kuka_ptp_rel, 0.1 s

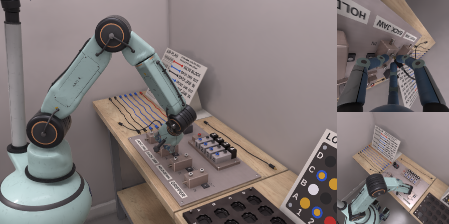R joints 34 25 118 52 61 -153, 374 -82 66, 17 65 -74, 13 73 67, 16, tips 0 -19 147, 13 10 148, -10 8 150. Torso joints 255. Camera -279 -1015 755, 53 73 -44, 81 -59 -2

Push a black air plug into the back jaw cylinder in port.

PTP_REL {A1 0.10, A2 -0.02, A3 0.13, A4 -0.01, A5 -0.02, A6 -0.15}
GRIP(1.0)
